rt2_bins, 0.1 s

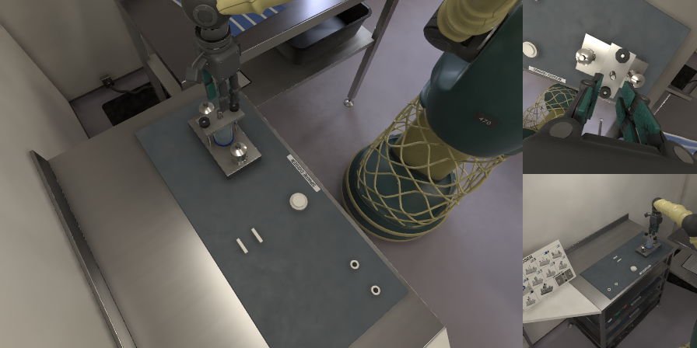R 697 -520 206, 0 0 -100, -13 -99 0, 33. Camera 995 -165 755, -34 -26 -90, -64 76 2

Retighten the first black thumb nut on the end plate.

0 130 127 128 128 128 142 179
